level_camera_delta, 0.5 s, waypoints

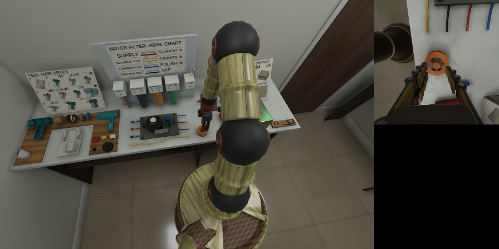R 110 899 530, 0 100 0, -15 0 99, 44. Head -32 59. Camera 990, 0 86 51, 100 0 0

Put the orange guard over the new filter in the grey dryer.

R497531498
